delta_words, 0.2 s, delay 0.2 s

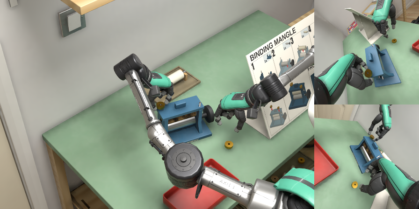R 228 1044 974, 0 100 0, -86 0 50, 26, tips 15 18 125, 16 75 126, 6 44 74, -10 40 66, -21 39 59. L 17 1011 1032, 0 100 1, -80 0 -60, 19, tips 15 -23 124, 15 -71 126, 7 -44 74, -10 -40 66, -21 -39 59. Base. Camera 1967, 0 70 71, 100 -1 0

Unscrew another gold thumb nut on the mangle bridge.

Rt500500500i500500500m500500500r500500499l500500500 L right 0 close 19t500491499i501511499m500500499r500500499l500500500 B500500500
